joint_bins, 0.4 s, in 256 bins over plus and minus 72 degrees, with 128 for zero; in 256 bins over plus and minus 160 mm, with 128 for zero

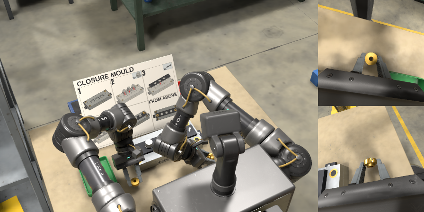R joints 110 -17 -134 113 -77 24 -64, 386 -178 897, -2 -71 -71, -100 3 0, 33. L joints 102 11 -120 94 -69 42 -13, 422 126 899, -53 2 -85, 3 100 0, 32. Torso joints 702. Base. Camera -491 430 2299, 63 -29 -72, -44 -90 -3

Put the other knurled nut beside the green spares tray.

124 127 126 126 128 126 128 0 125 127 127 126 129 126 127 0 128 128 128 128
